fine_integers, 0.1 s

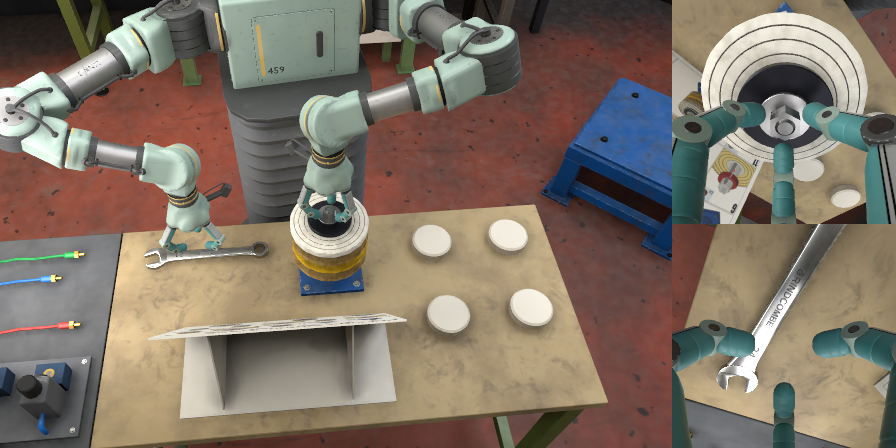R 317 -272 869, 4 -1 -100, 99 -11 4, 48, tips 0 -32 133, 27 16 132, -28 16 133. L 399 8 1018, 0 0 -100, -93 37 0, 35, tips 0 25 146, 22 -13 147, -22 -13 146. Base. Camera 1101 -131 1936, -58 13 -80, 21 98 0
31741,-27174,86903,23211,20718,327,4774,0,-3184,13274,2737,1579,13200,-2780,1619,13261,39889,825,101812,-17680,25952,54,3451,0,2536,14620,2158,-1280,14652,-2175,-1298,14621,0,0,0

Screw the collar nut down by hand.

31737,-27182,86909,23209,20716,324,4834,0,-3189,13266,2760,1599,13212,-2836,1579,13284,39935,811,101802,-25236,18661,-52,3524,0,2511,14620,2180,-1318,14655,-2189,-1315,14602,-4,2,0
